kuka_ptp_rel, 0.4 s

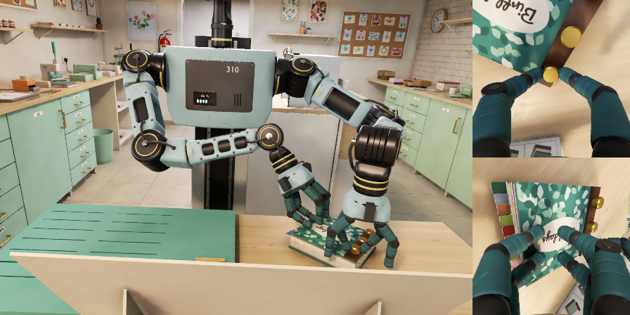R joints 44 -10 -75 88 20 -71 33, 390 248 59, 39 51 -76, 47 61 64, 14, tips 19 -15 131, 19 15 131, -19 15 131, -19 -15 131. L joints 54 49 -52 89 -113 97 106, 515 300 60, 0 0 -100, 24 97 0, 15, tips 20 15 132, 19 -16 132, -19 -56 131, -19 56 131. Torso joints 684. Base. Camera 1062 40 441, -94 2 -33, 0 100 4

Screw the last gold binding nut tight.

R: GRIP(28.3)
L: PTP_REL {A1 1.44, A2 1.34, A3 -2.99, A4 2.39, A5 1.92, A6 -1.17, A7 -31.93}
L: GRIP(0.4)
